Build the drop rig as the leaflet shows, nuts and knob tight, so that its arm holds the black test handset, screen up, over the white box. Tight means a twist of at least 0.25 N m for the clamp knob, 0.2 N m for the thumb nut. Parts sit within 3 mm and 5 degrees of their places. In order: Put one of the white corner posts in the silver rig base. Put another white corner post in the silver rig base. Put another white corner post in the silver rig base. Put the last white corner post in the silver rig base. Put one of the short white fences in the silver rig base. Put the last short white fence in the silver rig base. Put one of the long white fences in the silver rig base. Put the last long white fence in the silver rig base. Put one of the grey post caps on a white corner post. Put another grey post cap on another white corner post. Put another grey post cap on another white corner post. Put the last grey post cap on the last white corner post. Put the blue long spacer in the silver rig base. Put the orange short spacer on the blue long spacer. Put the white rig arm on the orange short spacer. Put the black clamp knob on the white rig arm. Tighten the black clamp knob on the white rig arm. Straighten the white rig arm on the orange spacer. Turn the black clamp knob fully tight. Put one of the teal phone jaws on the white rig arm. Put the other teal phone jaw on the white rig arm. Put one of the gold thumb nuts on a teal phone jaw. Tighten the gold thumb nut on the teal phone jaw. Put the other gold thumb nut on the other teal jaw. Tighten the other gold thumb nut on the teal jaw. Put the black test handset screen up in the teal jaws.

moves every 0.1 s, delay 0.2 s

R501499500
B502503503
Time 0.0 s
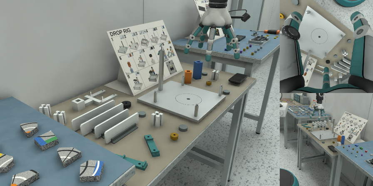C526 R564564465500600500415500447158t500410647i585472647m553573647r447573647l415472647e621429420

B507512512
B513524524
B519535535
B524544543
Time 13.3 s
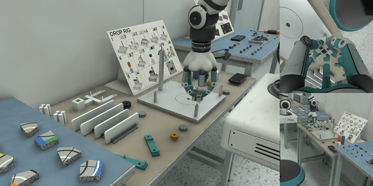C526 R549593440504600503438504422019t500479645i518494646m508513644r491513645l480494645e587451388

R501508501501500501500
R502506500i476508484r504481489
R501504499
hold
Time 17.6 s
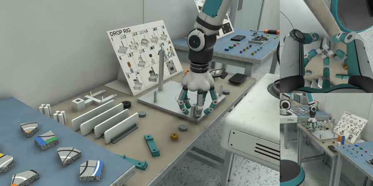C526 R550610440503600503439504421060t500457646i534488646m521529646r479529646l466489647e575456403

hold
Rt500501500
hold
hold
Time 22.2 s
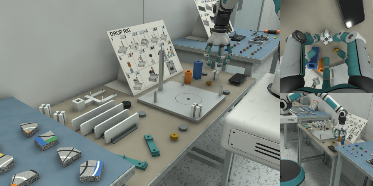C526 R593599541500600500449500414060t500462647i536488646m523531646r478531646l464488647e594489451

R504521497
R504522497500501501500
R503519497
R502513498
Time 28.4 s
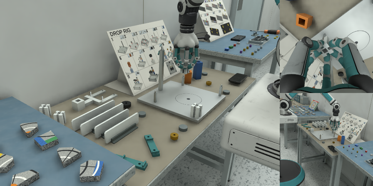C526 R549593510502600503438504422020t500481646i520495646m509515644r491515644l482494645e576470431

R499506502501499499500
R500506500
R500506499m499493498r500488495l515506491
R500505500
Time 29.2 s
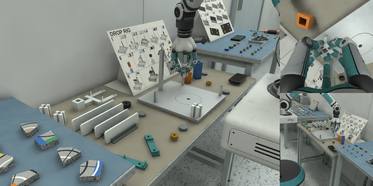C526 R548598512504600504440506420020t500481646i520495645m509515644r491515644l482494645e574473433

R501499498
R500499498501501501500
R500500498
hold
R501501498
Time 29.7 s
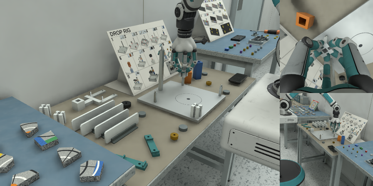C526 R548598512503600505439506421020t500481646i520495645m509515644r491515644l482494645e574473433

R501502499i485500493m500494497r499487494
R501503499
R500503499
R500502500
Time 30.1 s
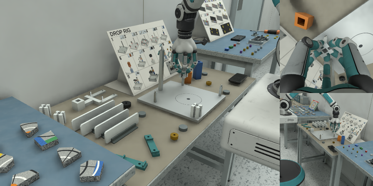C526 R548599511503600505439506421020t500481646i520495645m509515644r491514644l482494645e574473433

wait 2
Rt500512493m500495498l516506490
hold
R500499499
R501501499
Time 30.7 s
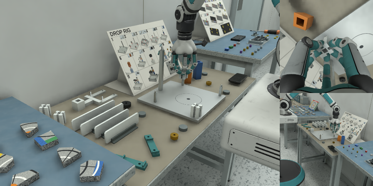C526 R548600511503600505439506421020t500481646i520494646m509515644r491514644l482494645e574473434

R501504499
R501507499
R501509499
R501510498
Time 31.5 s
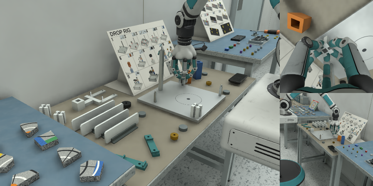C526 R548606511503600505439506421020t500481646i520494646m509515644r491514644l482494645e573476436

R501505499t500513493i484499492m499494498r499487495l517506490
R501503499501500500500t500514492i482500491m498492497r500485493l519506488
R501502499t500516491i480501489m496490495r502483492l521507487
Rt500517490i479501488m496489494r502482490l522507485
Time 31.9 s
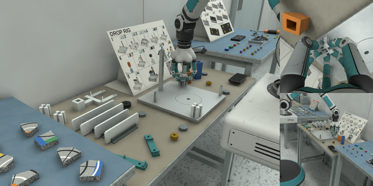C526 R548609511503600505439506421020t500481646i520494645m509515644r491515644l482494645e573477437

Rl521507487
Rm497490495
hold
Rt500513493i484502492m498493497r505488494l516506491
Rt500505498i494500498m499497499r501495498l506502497
Rt500499500i501500500m500501500r499500500l499500500
Rr499500500
Rt500499500m501501500r499501500
Rt500499500i500499500r499501500l500500499
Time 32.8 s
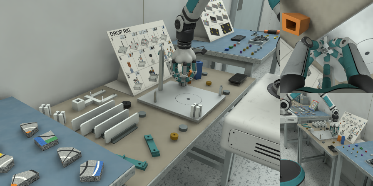C526 R548609511503600506439507421021t500480646i521494646m509515644r491515644l481494645e572477437

Rt500497500i502499500m503502500r497502500l498499500
Rt500491500i507497500m506506501r494507501l493498500
Rt500485501i512495500m509510502r491510502l487496501
Rt500481501i512495501m509510502r491511502l487496501
Rt500480502i507497501l492497501
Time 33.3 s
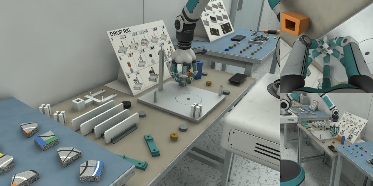C526 R548610511503600506439507421030t500477644i525493646m512520644r487519645l476492645e572477437

Rt500481502m504504501
Rt500498501
Rt500506500
Rt500508500
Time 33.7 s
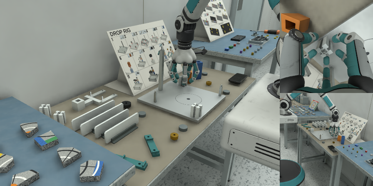C526 R548609511503600506439507421060t500456646i534489647m520528646r480528646l467489646e572477437

Rt500505500
Rl499500500
Rt500499500i502499500m502502500r498502500l497499500
R500495500
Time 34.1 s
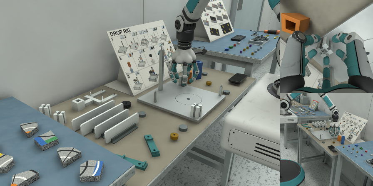C526 R548609511503600506439507421055t500464646i534489647m521528646r479529646l466489646e572477437

R499489500
R499481499
R499476497
R500473494
R501473491499500500500
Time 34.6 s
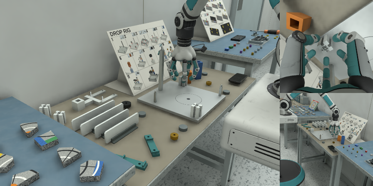C526 R548605511503600506439507421059t500462646i536488647m522530647r478530646l464488646e573475436

R504478481498501501500
R506484471498502501500
R507489460497503502500
R505492455497504502500
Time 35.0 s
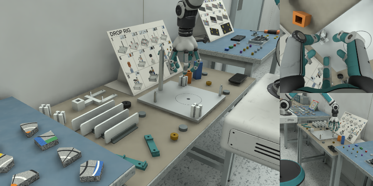C526 R548595507503600505439506421060t500462646i536488647m522530647r478531646l464488646e575469429

R500495455497504501500
R492496457498503501500
R481497459499503501500
R472498461499503500500
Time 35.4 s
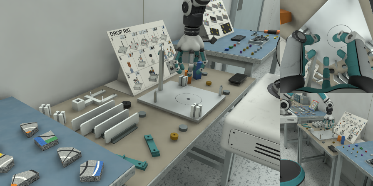C526 R550591489501600501435502424060t500462646i536488647m522530647r478531646l464488646e579461417

R468499463499503500500
R466499464499504501500
R464499465499504501500
R462500466499503500500
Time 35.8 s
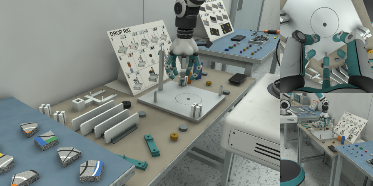C526 R537590470500600501431501428060t500462646i536488647m522530647r478531646l464488646e576457406

R460500472500503500500
R458500478500503501500
R457500484499503501500
R456500488499503501500
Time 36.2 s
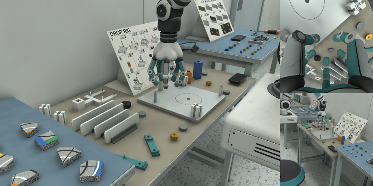C526 R520591456501600501427501432060t500462646i536488647m522530647r478531646l464488646e570458403

R455500490500503501500
R454501489500503501500
R454502490499503501500
R454502491500503501500
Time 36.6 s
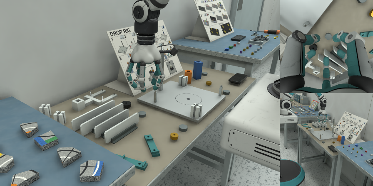C526 R502591451501600501424501435060t500462646i536488647m522530647r478531646l464488646e562461404

R454500490500503501500
R455499489500503501500
R455499491500504500500
R454499492500504500500
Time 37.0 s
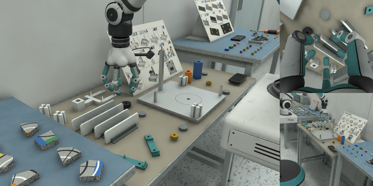C526 R479592446500600500421501439060t500462646i536488647m522530647r478531646l464488646e548469404

R453499491500503501500
R452499489500503501500
R452499487500503501500
R453499487500503501500
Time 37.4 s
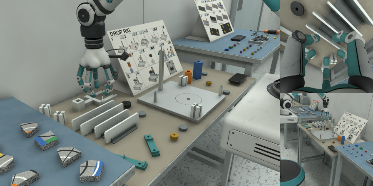C526 R461592442501600500418501443060t500462646i536488647m522530647r478531646l464488646e539476405

R455499487500503501500
R459501488500503501500
R469505490
R480508493500501501500
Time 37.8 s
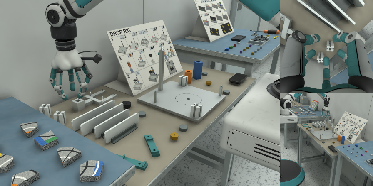C526 R440592437501600500415501447060t500462646i536488647m522530647r478531646l464488646e527488403

R491509497
R499509500
R502507501
R502505501
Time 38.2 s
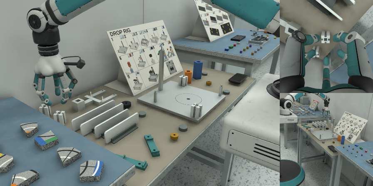C526 R430595433501600501414501448060t500462646i536488647m522530647r478531646l464488646e521497403

hold
hold
hold
R502499500
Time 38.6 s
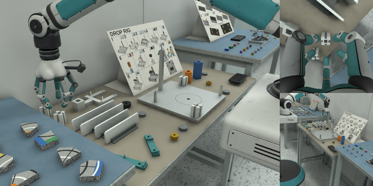C526 R430598433500600500414501448060t500462646i536488647m522530647r478531646l464488646e520498403

hold
R502503500
R502507500
R501513501
R501518501
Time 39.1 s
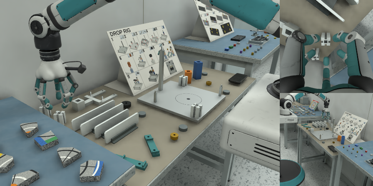C526 R430599433500600501414500448060t500462646i536488647m522530647r478531646l464488646e520498403

R501521501499501501500
R501521501
R502517501
R502511501
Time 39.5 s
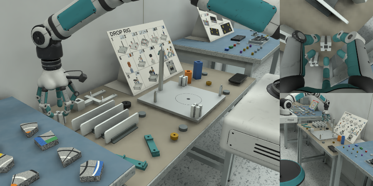C526 R430608434500600500414500449060t500462646i536488647m522530647r478531646l464488646e519502404

hold
hold
R501498500
hold
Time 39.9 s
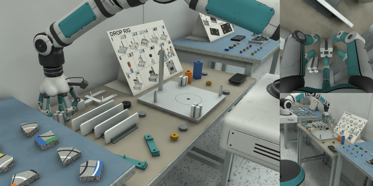C526 R430612434500600500414500449060t500462646i536488647m522530647r478531646l464488646e517505404

hold
R501499500
hold
R502499501
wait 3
Rt500503500i497501500m498498500r502498500l503501500
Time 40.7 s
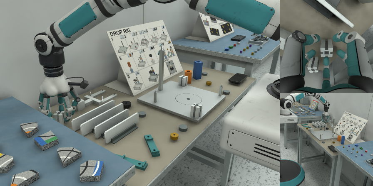C526 R430612434500600500414499449060t500462646i536488647m522530647r478531646l464488646e518505405

Rt500504500i495502500m497496500r503496500l504502500
Rt500504500l504502500
Rt500504500i495502500m497496500r503496500l504502500
Rt500504500i495502500m497496500r503496500l504501500
Rt500504500i495501500m497496500l504501500
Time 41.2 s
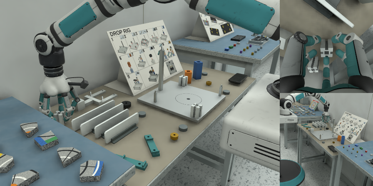C526 R430612434500600500414499449051t500466646i532490647m520527647r480527646l467490646e518505405

Rt500504500i495501500m497496500r503496500l504501500
Rt500504500i495501500m497496500r503496500l504501500
Rt500504500i495502500m497496500r503496500l504501500
Rt500504500i495502500m497496500r503496500l504501500
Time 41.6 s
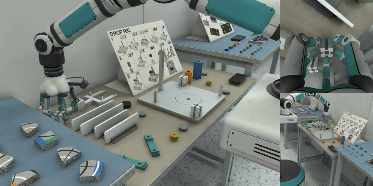C526 R430612434500600500414499449040t500472646i525491647m516522647r484523647l472491646e518505405

Rt500504500i495502500m497496500r503496500l504501500
Rt500504500i495502500m497496500r503496500l504501500
Rt500504500i499500499m497496499r500500499l505502500
Rt500499500i500500499m500500499r500500499l505502500
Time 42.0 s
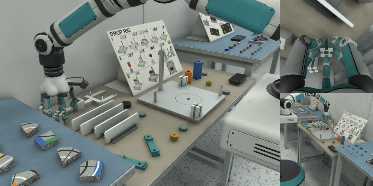C526 R430612434500600500414499449032t500476646i522493647m514519647r486520647l476492647e518505405

Rt500501500i497502499m498498499r502498499l501500500
Rt500507497i488505495m493490495r508489495l509503495
Rt500514494i480507490m488483490r513483490l517506490
Rt500512494
